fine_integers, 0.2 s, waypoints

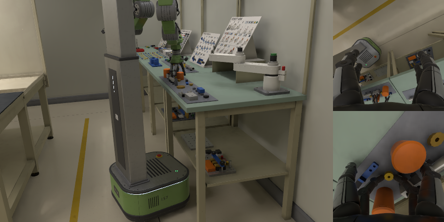R 336 171 800, 0 1 -100, -86 -51 0, 126, tips 19 -80 145, 18 74 147, -18 19 148, -18 -18 148. L 22 539 992, 0 0 -100, 68 73 0, 126, tips 18 74 147, 18 -74 147, -18 -74 147, -18 74 147. Base. Camera -659 -1601 1196, 43 85 -30, 88 -46 -4
33561,17091,79973,-27262,15534,85,12610,1851,-8040,14475,1842,7420,14668,-1842,1910,14763,-1842,-1808,14750,2161,53888,99205,11557,29167,-37,12610,1842,7396,14659,1842,-7408,14654,-1843,-7408,14654,-1842,7404,14655,0,0,0

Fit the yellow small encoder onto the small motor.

33555,17085,79885,-27269,15538,71,12608,1851,-7962,14500,1842,7353,14639,-1842,1911,14844,-1842,-1695,14723,2162,53907,99193,11560,29176,-27,12610,1842,7400,14657,1842,-7409,14653,-1842,-7408,14653,-1842,7408,14653,-3,-6,-2
